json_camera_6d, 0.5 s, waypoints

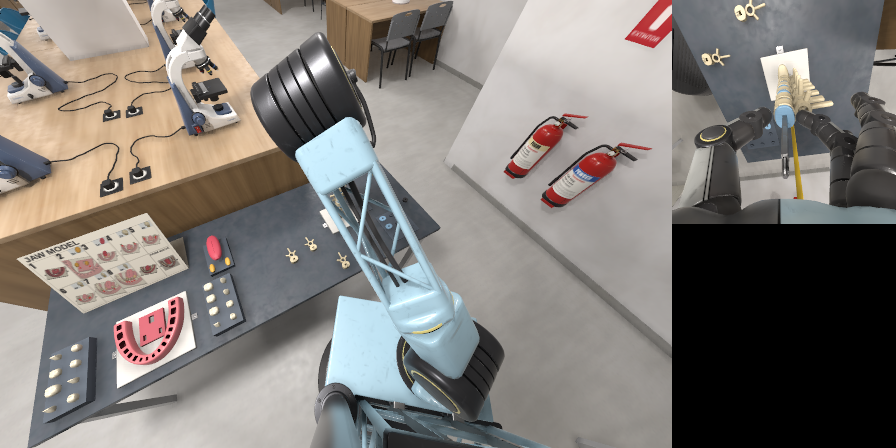R 20 -193 944, -1 55 84, -26 -81 53, 32, tips 0 -28 175, 30 95 176, 0 27 177, -30 95 176. Camera 998, 0 -54 -84
{"arm": {"position": [0.020, -0.193, 0.944], "rotation": [-0.965, 0.214, -0.149, -0.261, -0.809, 0.527], "gripper": 0.032, "thumb": [0.000, -0.028, 0.175], "index": [0.030, 0.095, 0.176], "middle": [0.000, 0.027, 0.177], "ring": [-0.030, 0.095, 0.176]}}

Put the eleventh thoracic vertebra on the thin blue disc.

{"arm": {"position": [0.018, -0.193, 0.943], "rotation": [-0.966, 0.213, -0.149, -0.260, -0.809, 0.527], "gripper": 0.053, "thumb": [0.000, -0.039, 0.176], "index": [0.030, 0.124, 0.158], "middle": [0.000, 0.037, 0.178], "ring": [-0.030, 0.124, 0.158]}}
